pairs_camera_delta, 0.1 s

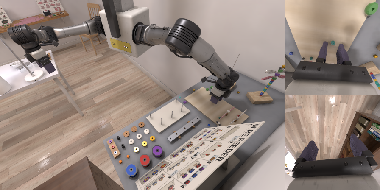R -519 -151 715, 10 68 72, 79 39 -48, 94. L 426 25 761, 10 68 72, 83 -46 32, 29. Base. Camera 1450, -10 -68 -72

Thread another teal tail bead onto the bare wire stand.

R: position x=+0 y=+0 z=+0 | L: position x=+1 y=+8 z=+9 rotation rx=-0.1 ry=+0.0 rz=+0.0 | base forward=+0 left=+0 turn_left=+0.0
